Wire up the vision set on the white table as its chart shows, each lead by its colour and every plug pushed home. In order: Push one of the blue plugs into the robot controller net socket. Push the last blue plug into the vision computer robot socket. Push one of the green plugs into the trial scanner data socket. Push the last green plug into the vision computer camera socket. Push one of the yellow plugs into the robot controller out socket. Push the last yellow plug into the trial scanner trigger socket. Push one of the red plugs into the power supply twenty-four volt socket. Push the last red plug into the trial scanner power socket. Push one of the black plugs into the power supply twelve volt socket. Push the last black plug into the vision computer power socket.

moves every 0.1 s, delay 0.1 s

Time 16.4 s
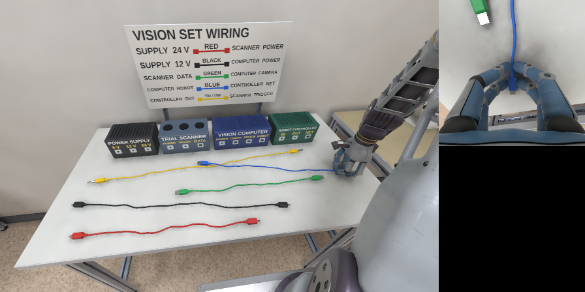C543 R614632360500600500508500600002t518492648i518510647m482516647r482486647e582495313 E493543

Rt500503498i500497498m500498499r500502499
Rt500516492i500478489m500480492r500520492
Rt500528483i500462476m500464480r500536480
Rt500535476i500453464m500455469r500544468
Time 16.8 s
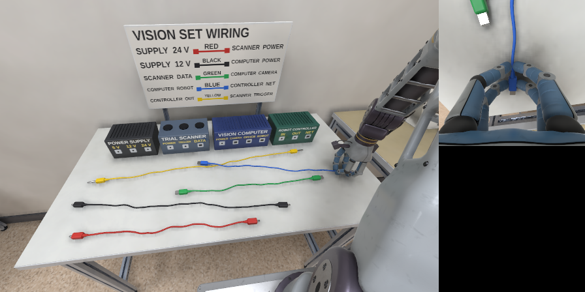C543 R614632360500600500508500600000t518493648i518509647m482515646r482488646e582495313 E493543

Rr500543469
R500499501
R500489501i500458466
R499480501500497500500
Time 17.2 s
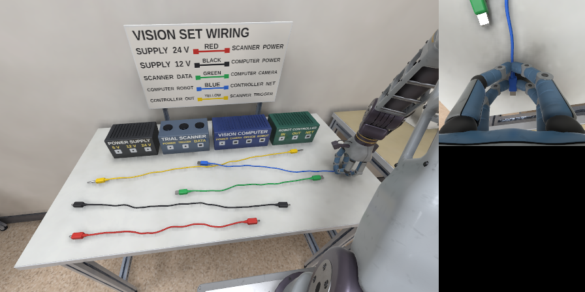C543 R614631360500600500508500600000t518495647i518506646m482514646r482489646e581494312 E493543

R497476502500488500500
R495478505501479500500
R494482507500473501500
R492486508500470501500
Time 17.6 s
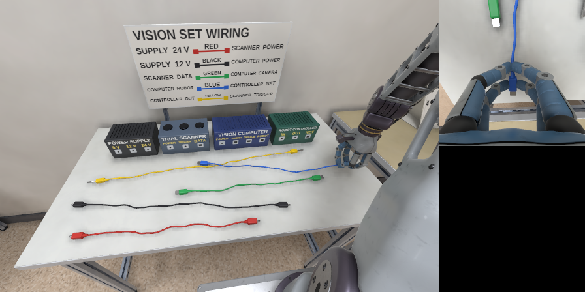C543 R612622362500600501486499599000t518495647i518506646m482514646r482489646e578490309 E493543

R490490509500469500500
R489491510500469500500
R489494512500469501500
R488497512500469501500
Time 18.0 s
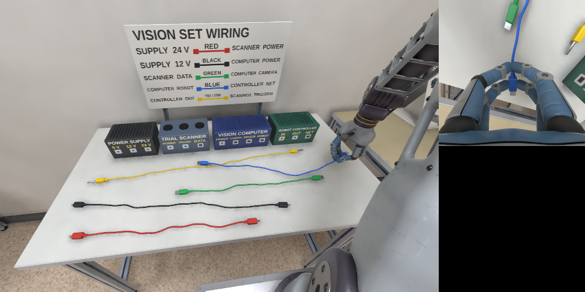C543 R608618366499600500444500583000t518495647i518506646m482514646r482489646e575489309 E493543

R487499512500469500500
R488500512500470500500
R488501513500470500500
R489502513500469500500
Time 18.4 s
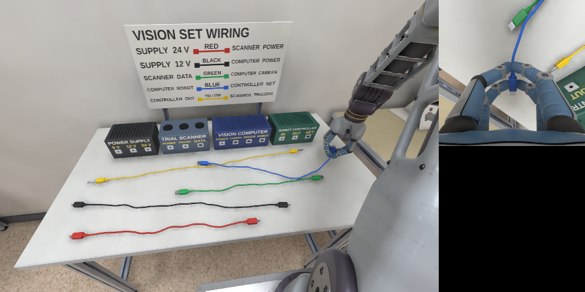C543 R602618372499600499410500544000t518495647i518506646m482514646r482489646e571490312 E493543

R489503513500469500500
R490506513500470500500
R491508515500471500500
R492510516500475500500
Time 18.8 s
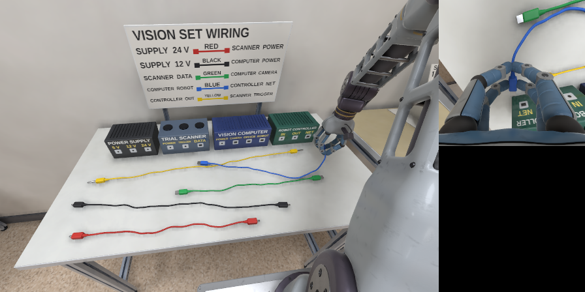C543 R598620378500600498400500501000t519495647i518506646m482514646r482489646e570492316 E493543

R494513514500484501500
R497512512
R499508506501499500500
hold
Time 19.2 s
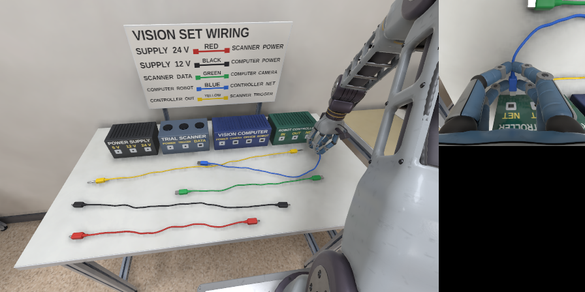C543 R596624383499600499401499486000t519495647i518506646m482514646r482489646e570496321 E493543

R500500500500500500500
hold
hold
hold
R500500506499500500500
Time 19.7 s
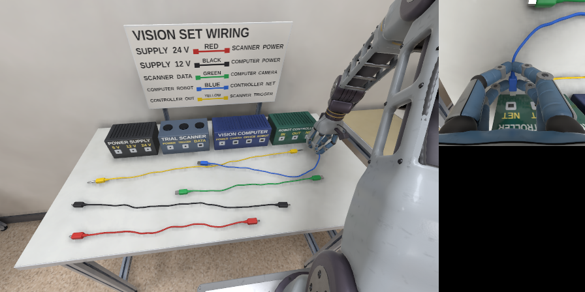C543 R596624383499600499401499486000t519495647i518506646m482514646r482489646e570496321 E493543

R500499512497500500500
R500500516496500500500
R500499516497500500500
R500500513498500500500
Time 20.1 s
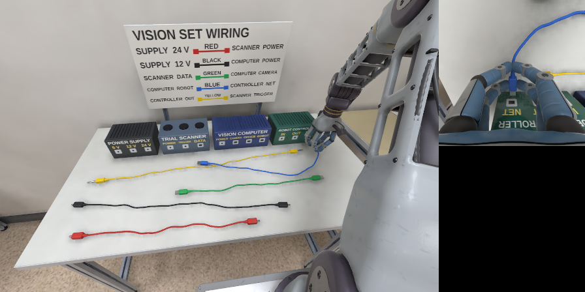C543 R596624388499600494401499486000t518496646i518506646m482514646r482489646e570501325 E493543

R500499510
R499500508
R499500506
R500500505
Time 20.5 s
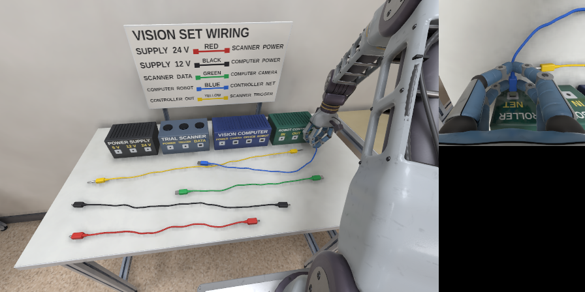C543 R596624392499600493401498486000t518496646i518506646m482514646r482489646e570502327 E493543

R500500506
R499500507
R499500508
R499500508
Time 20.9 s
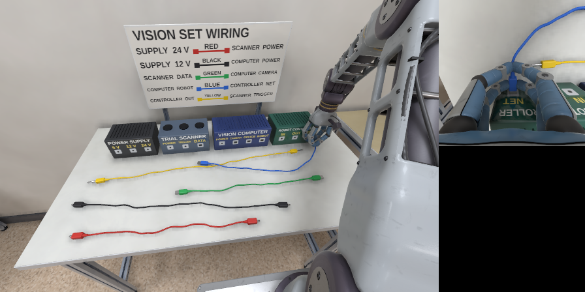C543 R596624394499600493401498486000t518496646i518506646m482514646r482489646e570504328 E493543

R499500509
R499500511t500531478
R499500510
hold
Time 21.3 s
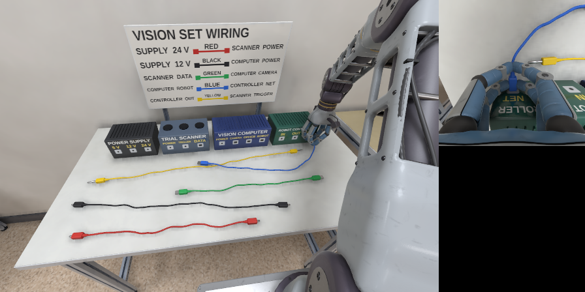C543 R596624395499600492401498486000t518496646i518506646m482514646r482489646e570505330 E493543

hold
R499500506
R499500503
R500500501
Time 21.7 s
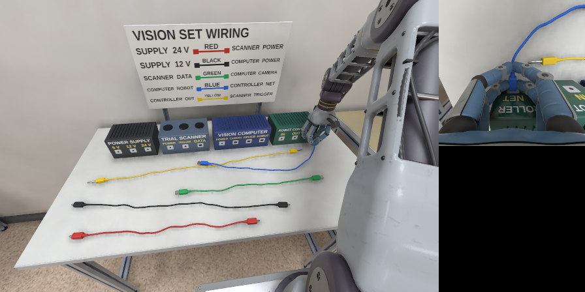C543 R596624395499600492401498486000t518496646i518506646m482514646r482489646e570505330 E493543

R500500499
R500500499
hold
Rm500457470
hold
Ri500458467m500457471r500542470
R500500500t500520486i500469478m500467480r500532480
R500500501t500499497i500494495m500489495r500509495
Rt500483500i500514500m500507500r500491500
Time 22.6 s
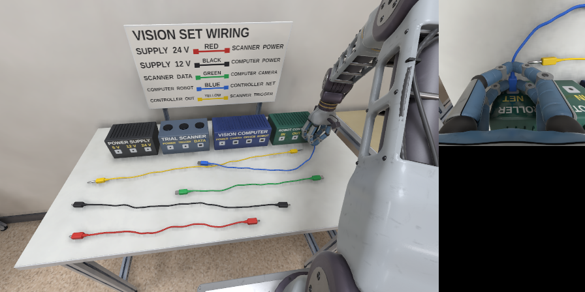C543 R596624395499600493401499486000t518496646i518506646m482514646r482489646e570504329 E493543

R500500501t500480501i500518501m500510501r500488501
Rt500479502i500520502m500511501r500488501
R500498500t500493501i500511501m500507501r500493501
R499490497i500503500m500502500r500498500
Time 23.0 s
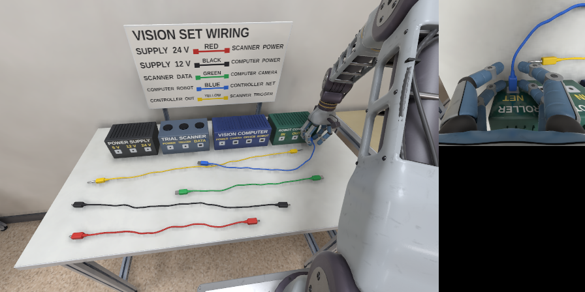C543 R596624395499600493401499486028t519477646i518521646m482522646r482478646e570504329 E493543

R496481493t500503500i500499500m500499500r500501500
R485476490500499500500i500498500
R472476488500497500500
R457482488500492500500
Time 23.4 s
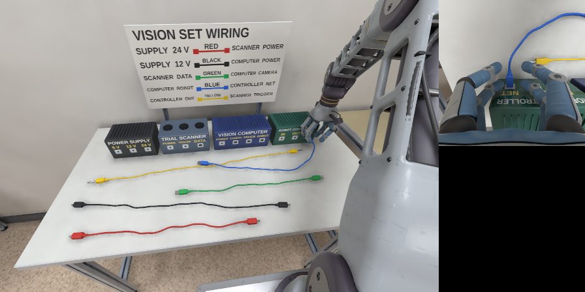C543 R593617393499600493401499486031t519477647i518524647m482523647r482477646e567499325 E493543

R446490489500486500500
R440495490501481500500
R439496489501478501500
R438498489501477501500
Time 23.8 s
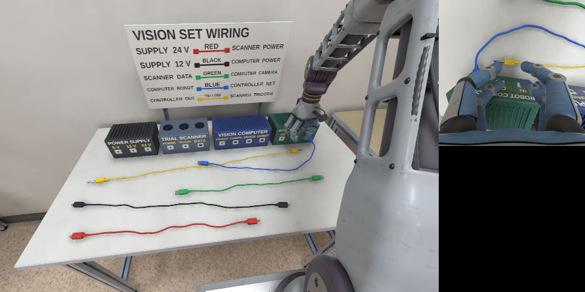C543 R572612388501600495405499467030t519477647i518523647m482523647r482477646e555491319 E493543

R438499490501477501500
R438500489501477501500
R438502488501477501500
R438504488501477501500
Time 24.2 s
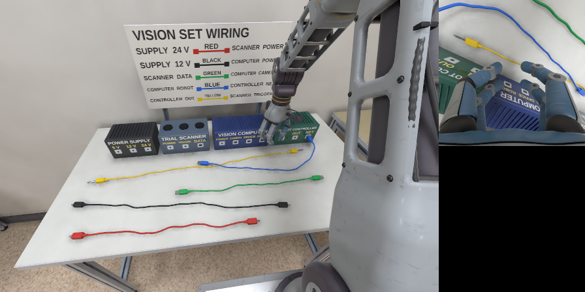C543 R545612383502600497422500437030t519477647i518523647m482523647r482477646e542486315 E493543

R439506487501477502500
R439507486501476502500
R440507486500476502500
R441508487500478502500
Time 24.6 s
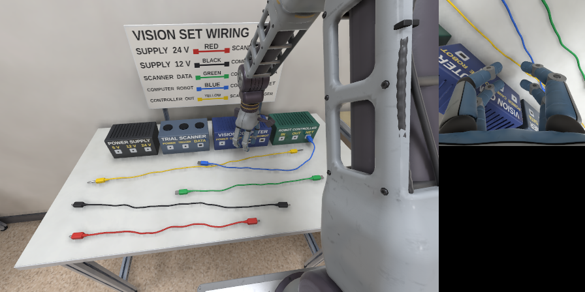C543 R518614378502600499449500414030t519477647i518523647m482523647r482477646e530485312 E493543

R445508488501480502500
R451507488501484501500
R459506490500490501500
R468505493500495501500
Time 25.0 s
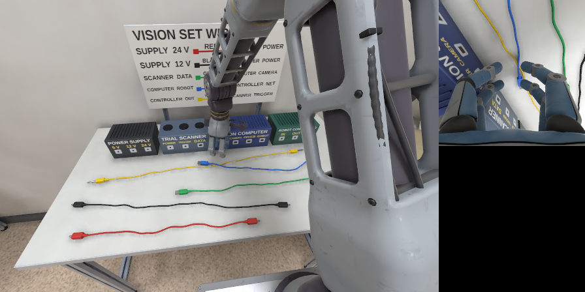C543 R492617372501600500478500403030t519477647i518523647m482523647r482477646e516487311 E493543

R477503495500498501500
R488502497
R496501499
hold
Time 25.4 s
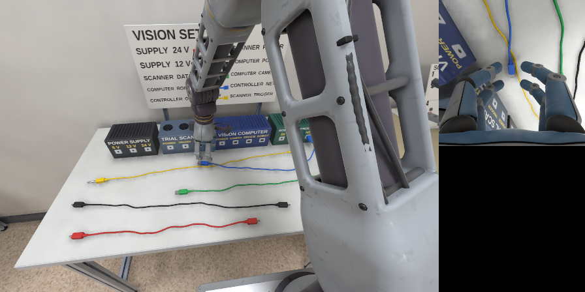C543 R484618371500600500481500402030t519477647i518523647m482523647r482477646e513488311 E493543

hold
R503508501500497500500t500502500i500498500m500498500r500501500
R505517502500495500500t500503499i500496499m500496499r500503499
R505524502500494500500t500511497i500484495m500484495r500516495
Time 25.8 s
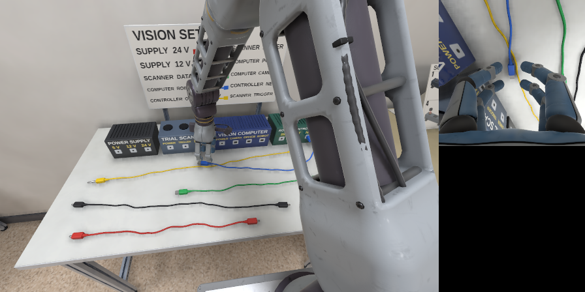C543 R485621371500600500483500401028t519478647i518522647m482522647r482477646e513489312 E493543

R503524501500495500500t500502500i500498500m500498500r500502500
R502520501500497500500t500506499i500491498m500491498r500509498
R501514500t500497502i500504503m500504503r500496503
R500508500t500502501i500499502m500499502r500501502
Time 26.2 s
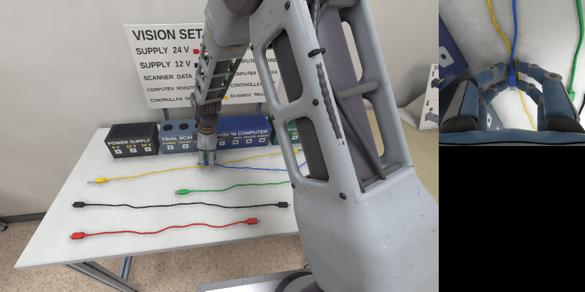C543 R486630371500600500489500401013t519484645i518514645m482514645r482486645e511493317 E493543

R500504500t500502501i500499502m500504502r500501502
Rt500504500i500496500r500504500
Rt500505500i500494500r500506500
Rt500505500i500494500r500500499
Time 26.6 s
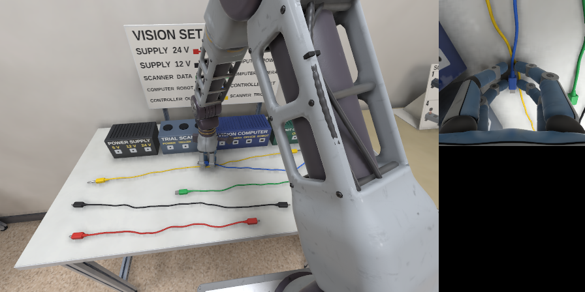C543 R486632371500600500489500401010t519487646i518512647m482517647r482486647e510495318 E493543

Rt500504500i500495500r500499500
Rt500505500i500494500
Rt500505500i500494500
Rt500505500i500494499
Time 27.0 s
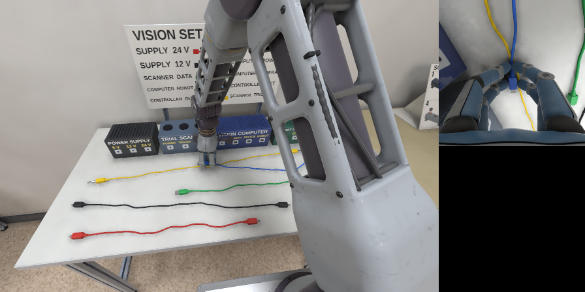C543 R486631371500600500489500401000t519492647i518508648m482517647r482486647e510495318 E493543

Rt500506500i500495499
Rt500507500i500497499
Rt500508496i500488495m500491497r500509497
Rt500520488i500469482m500472487r500528486
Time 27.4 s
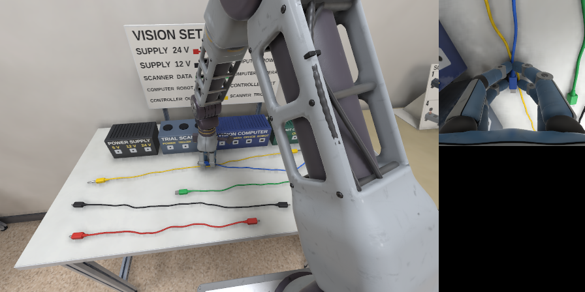C543 R486631371500600500489500401000t519495649i518508648m482517647r482486647e510494318 E493543

Rt500531478i500455467m500458474r500541473
Rt500532476i500453461m500456469r500544468
Rt500532477i500454462m500457470
R500498500
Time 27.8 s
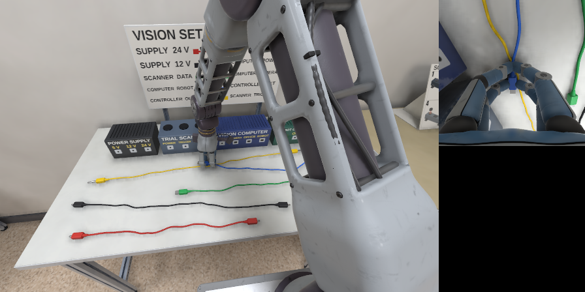C543 R486631371500600500489500401000t519497646i518506647m482514646r482489646e510495318 E493543

R500489500r500543469
R503478500500501500500
R512470500500507500500
R522470500500514500500
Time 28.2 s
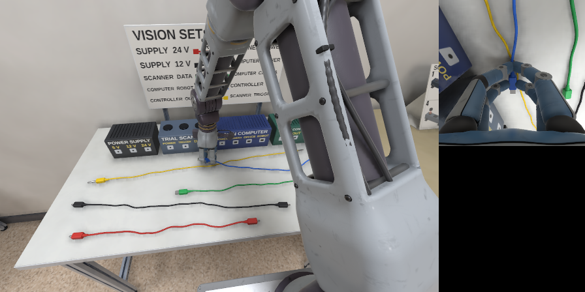C543 R488623371500600500485500401000t519497646i518506648m482514646r482489646e514490314 E493543

R532477500500522499500
R540487500499528499500
R544494500499530500500t500531478
R545498499500531499500
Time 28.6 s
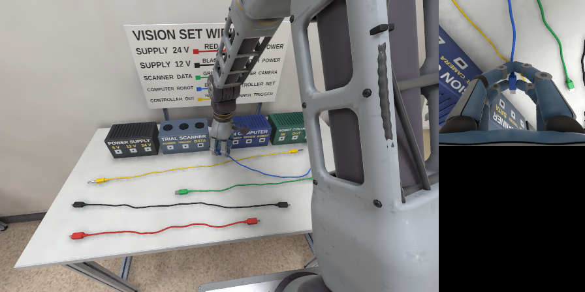C543 R502617371500600500454500411000t519497646i518506648m482514646r482489646e521485310 E493543

R544500499500531499500
R544500499499530499500
R545500499499530499500
R544500499500530499500
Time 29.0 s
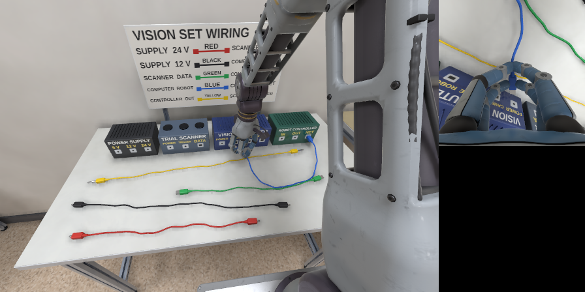C543 R521616371500600499420499440000t519497646i518506648m482514646r482489646e530483310 E493543

R544501501500531499500
R542504503500529499500
R537510508499522500500
R527514512499515500500
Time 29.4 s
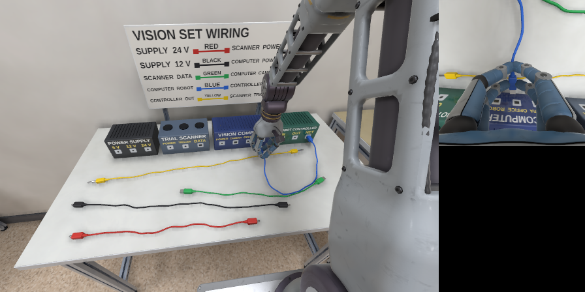C543 R541618372500600498402499483000t519497646i518506648m482514646r482489646e541484312 E493543

R515516513500507499500
R505513510
R500508506
hold
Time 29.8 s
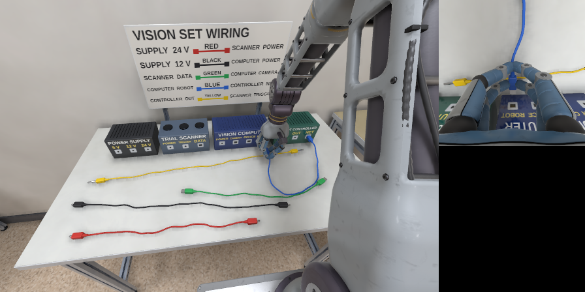C543 R545624376500600498401500489000t519497646i518506648m482514646r482489646e543488317 E493543

hold
hold
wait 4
R500499507498500500500
R500498514496500500500
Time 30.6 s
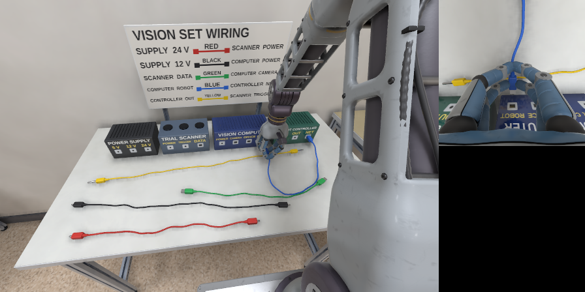C543 R545624376500600498401500489000t519497646i518506648m482514646r482489646e543489318 E493543

R499498518495500499500
R499498517495499499500
R499500515
R499500512
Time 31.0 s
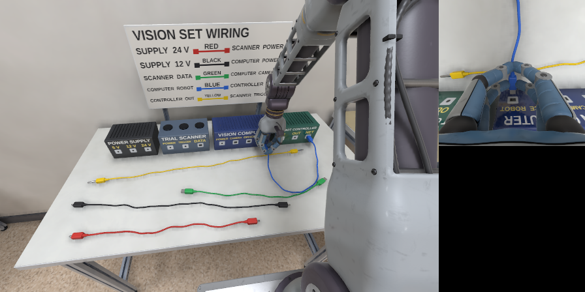C543 R545623382501600491401500488000t519497646i518506648m482514646r482489646e542492322 E493543

R499500509500500500500
R499500508
R499500508
R499500508500500500500
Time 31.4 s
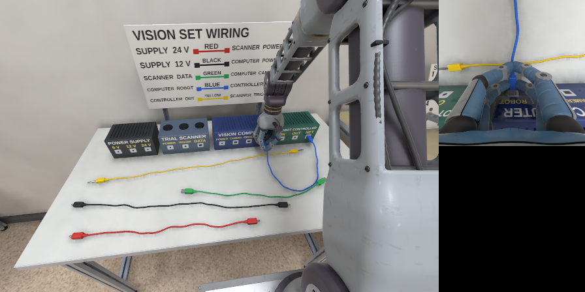C543 R544623387501600490401500488000t519497646i518506648m482514646r482489646e542495326 E493543

R500500507
hold
hold
hold
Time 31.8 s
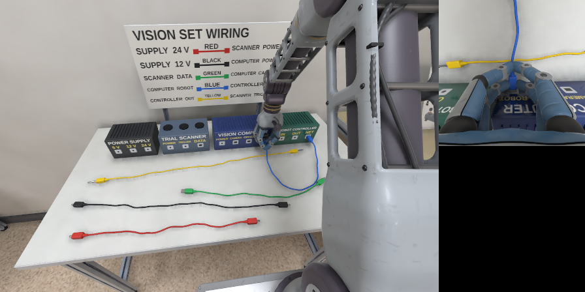C543 R544623388501599490401500488000t519497646i518506648m482514646r482489646e542496326 E493543

hold
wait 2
R499500506
R499500509
R499501511
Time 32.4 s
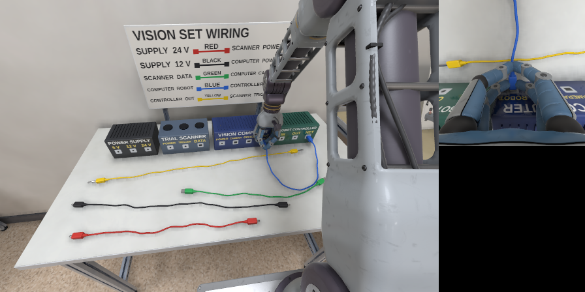C543 R544623389501599490401500488000t519497646i518506648m482514646r482489646e542496326 E493543

R499501510
R499500509
hold
R500500506
R500500503
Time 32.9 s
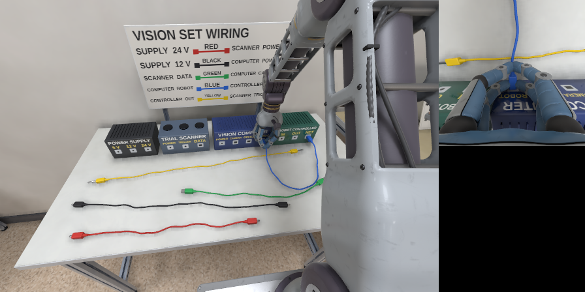C543 R544623390501599490401500488000t519497646i518506648m482514646r482489646e542497327 E493543

R500500501
R500500499
hold
hold
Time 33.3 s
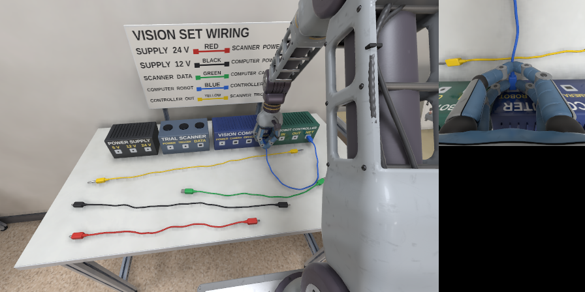C543 R544623389501600491401500488000t519497646i518506648m482514646r482489646e542496326 E493543

R500500501t500530478i500454462m500458471
Rt500520486i500466475m500467481r500532480
R500500502t500498497i500493493m500490495r500509495
Rt500482500i500514498m500507500r500491500
Rt500482501i500518500m500510501r500488501
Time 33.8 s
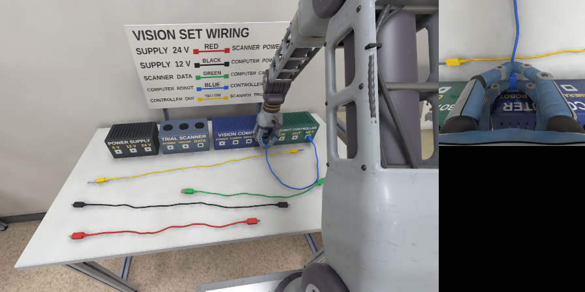C543 R544623389501600490401500488000t519494645i518506646m482515646r482488646e542496327 E493543

R500498500t500485502i500517502m500510501r500487501
R499491497m500509501r500492501
R497482493
R490477486500499500500i500501500m500501500r500501500
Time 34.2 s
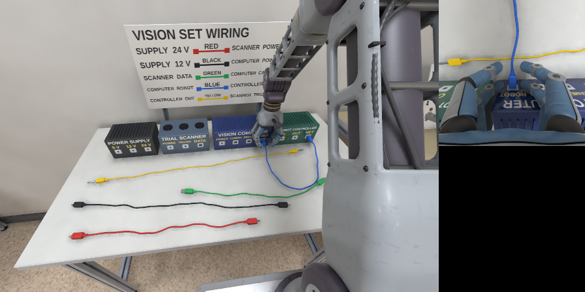C543 R544620389501600491401500488029t519477647i518522647m482525647r482476647e542495325 E493543

R480477480500496500500m500498500
R469483475500488500500m500497500
R461490472501480500500
R456495471501475501500
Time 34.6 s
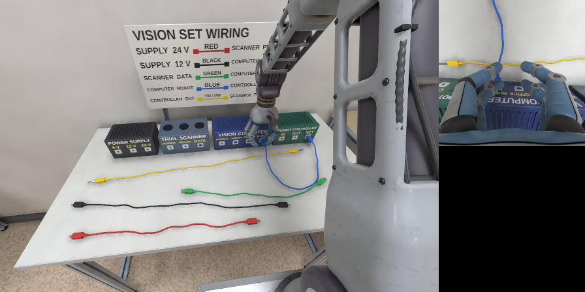C543 R531612378503600492404501472030t519477647i518523647m482524647r482477647e535486314 E493543

R455498471501472501500
R456500472501471502500
R456501472502471502500
R457503472501471502500
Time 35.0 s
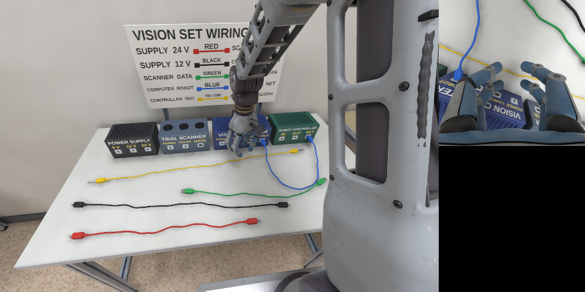C543 R515611368504600495421500439030t519477647i518523647m482523647r482477647e529482307 E493543

R457505471501470502500
R458507470501470502500
R458507470501471503500
R459508471500471503500
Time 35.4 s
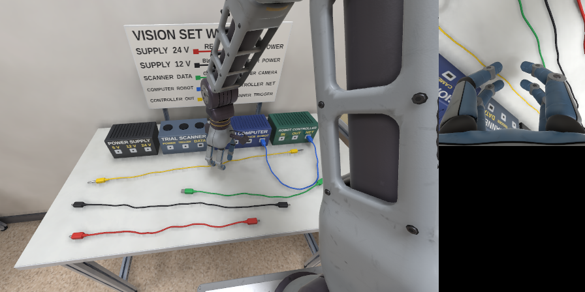C543 R496614355503600499455500411030t519477647i518523647m482523647r482477647e521480300 E493543

R461508471500472502500
R464508474500478502500
R469507477500484502500
R476506482500491501500
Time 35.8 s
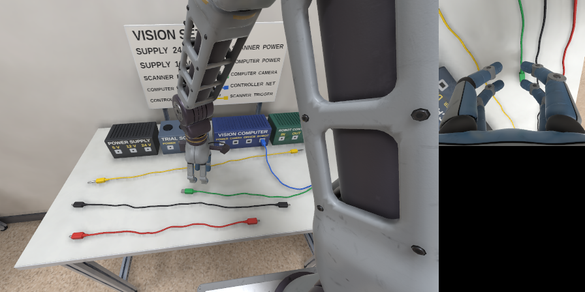C543 R479617344501600500490500400030t519477647i518523647m482523647r482477647e512480296 E493543

R483504487500496501500
R491502494
R497501498
hold
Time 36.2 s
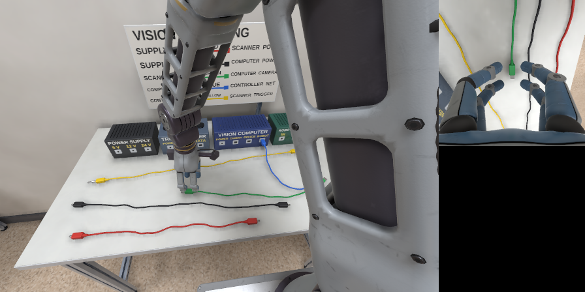C543 R473619339500600500496500400030t519477647i518523647m482523647r482477647e508480294 E493543

R500500500
R500501500t500502500i500498500m500498500r500502500
R501509500t500503499i500497499m500497499r500503499
R503518500t500511496i500485495m500485495r500515495
R503525501499499500500t500502500i500498500m500498500r500502500
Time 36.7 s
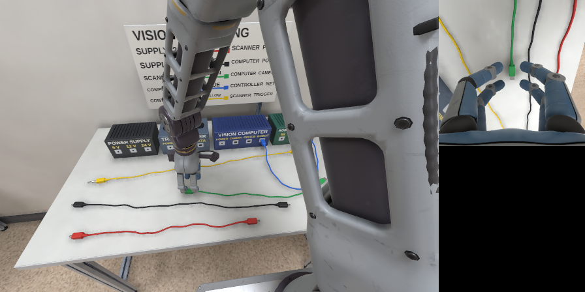C543 R473621339500600500496500400026t519479646i518521646m482521646r482479646e508481295 E493543

R502526500t500505499i500492498m500492498r500508498
R501522500t500496502i500506502m500505502r500494502
R501514500501500500500t500499501i500502502m500502502r500498502
R500509500t500502501i500500502m500500502r500500502
